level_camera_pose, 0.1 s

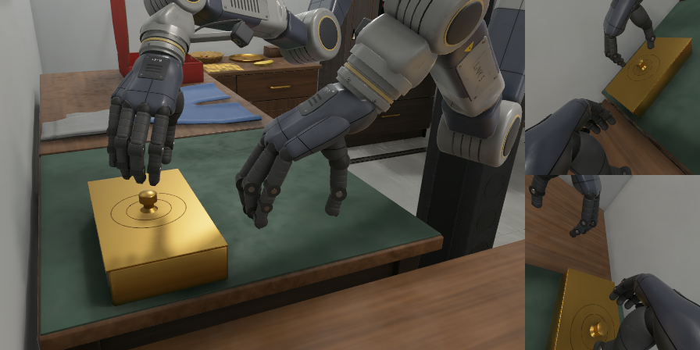R -133 240 567, -10 99 -8, -6 -8 -99, 64, tips 15 7 125, 21 87 126, 4 86 125, -13 87 122, -28 89 109. L 40 238 451, 0 100 0, 100 0 8, 64, tips 15 -7 124, 21 -87 125, 4 -87 125, -13 -87 122, -27 -89 109. Base. Camera 359, 1 41 91, 100 -1 0
R467560392490599492494492401064t500500500i500500500m500500500r500500500l500500500 L510559363500600500600500508064t500500500i500500500m500500500r500500500l500500500 B500500500

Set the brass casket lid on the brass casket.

R469555394490599493491492401067t500498500i500502500m500502500r500502500l500499500 L513557363500600500600500508067t500501500i500499500m500499500r500499500l500499500
